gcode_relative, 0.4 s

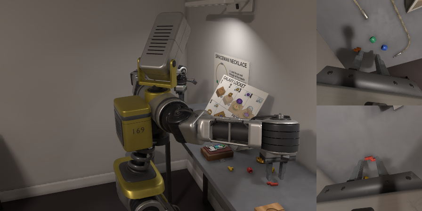R 383 -285 43, 0 0 -100, -97 26 0, 36. L 388 555 74, 0 -1 -100, -62 -78 0, 35. Base. Camera -283 -956 636, 30 89 -33, 94 -33 -4

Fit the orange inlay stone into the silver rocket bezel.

T2 G91 G1 X6.1 Y36.4 Z-26.8 A-0.3 B0.2 C-2.5 S35.5
